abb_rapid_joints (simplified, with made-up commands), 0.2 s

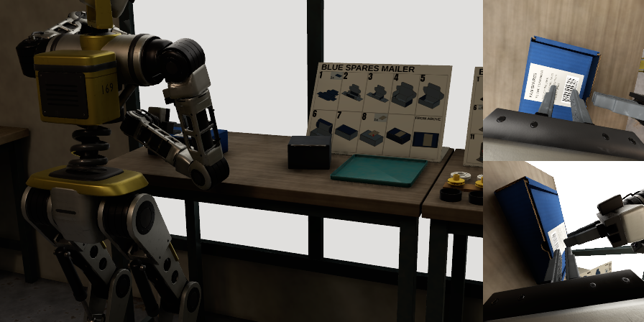R joints 13 8 -72 117 -58 -90 -23, 382 3 100, 96 -9 -26, 26 -2 97, 8. L joints 103 17 -116 90 111 -56 -32, 451 1 103, -2 -25 -97, -99 10 0, 28. Torso joints 379. Base. Camera -1333 -1031 541, 87 41 -27, 42 -91 -3
T_ROB_R: MoveAbsJ [12.5,8.0,-72.4,116.9,-58.0,-89.9,-23.5], v10, fine, tool0;
T_ROB_R: g_MoveTo 8.3;
T_ROB_L: MoveAbsJ [102.6,17.5,-116.0,90.0,111.4,-55.5,-32.5], v10, fine, tool0;
T_ROB_L: g_MoveTo 28.0;
Set_torso [378.8];
Set_base [0.0,0.0,0.0];

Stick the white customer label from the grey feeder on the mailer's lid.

T_ROB_R: MoveAbsJ [13.7,9.8,-69.7,122.3,-55.1,-90.7,-27.8], v150, fine, tool0;
T_ROB_R: g_MoveTo 9.1;
T_ROB_L: MoveAbsJ [104.7,20.6,-114.3,91.0,112.9,-58.8,-34.4], v80, fine, tool0;
